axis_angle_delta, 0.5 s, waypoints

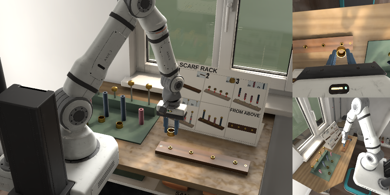R 399 -238 113, 0 0 -100, 1 100 0, 31. Base. Camera -860 -608 1038, 81 31 -51, 35 -94 -1

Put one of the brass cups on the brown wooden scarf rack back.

position: 0.1 0.2 -3.7; gripper: 0.1
base: 0.0 0.0 0.0
